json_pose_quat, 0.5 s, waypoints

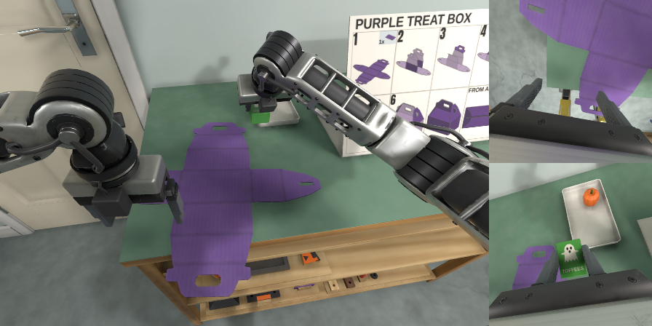R 597 -138 87, 58 -2 -81, -3 -100 0, 43. L 338 112 78, 0 0 -100, -13 -99 0, 104. Base. Head -10 48. Camera 118 -14 424, 66 -12 -74, -18 -98 0
{"right": {"position": [0.597, -0.138, 0.087], "rotation": [0.006, 0.952, -0.015, 0.307], "gripper": 0.043}, "left": {"position": [0.338, 0.112, 0.078], "rotation": [0.000, -0.998, 0.067, 0.000], "gripper": 0.104}, "base": [0.000, 0.000, 0.000], "head": [-0.183, 0.838]}

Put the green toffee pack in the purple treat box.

{"right": {"position": [0.514, -0.050, 0.089], "rotation": [0.004, 0.953, -0.011, 0.303], "gripper": 0.030}, "left": {"position": [0.409, 0.165, 0.087], "rotation": [-0.003, -0.916, -0.402, -0.002]}}
